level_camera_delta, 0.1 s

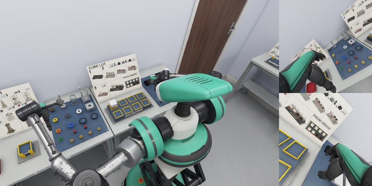R 164 921 955, 0 100 0, -52 0 85, 39, tips 15 10 125, 14 84 125, 6 44 74, -10 40 66, -21 40 60. L -408 684 449, 0 100 -1, 50 -1 -86, 96, tips 15 12 123, 21 -106 124, 4 -106 125, -13 -107 122, -28 -104 102. Base. Camera 1017, 4 72 69, 100 -6 0

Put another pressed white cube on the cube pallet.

R546505527500499500499t500500500i500501500m500500500r500500500l500500500 L500500500 B500500500
